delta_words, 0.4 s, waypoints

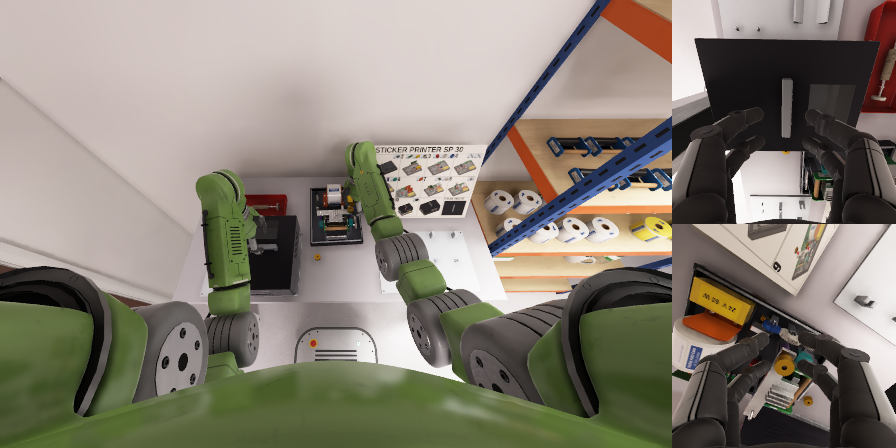R 72 711 486, 0 100 0, 55 0 -84, 32, tips 18 -24 147, 18 24 147, -18 24 146, -18 -24 147. L -251 640 309, 0 100 0, 0 0 100, 46, tips 18 31 147, 18 -31 147, -18 -31 146, -18 31 147. Base. Head 0 60. Camera 827, 0 87 50, 100 0 0

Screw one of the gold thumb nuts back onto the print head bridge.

R left 6 away 6 ccw 26 open 1i500500500m500501500r500500500 L right 0 open 1t500499500i500500499m500500500r500500500 B500500500
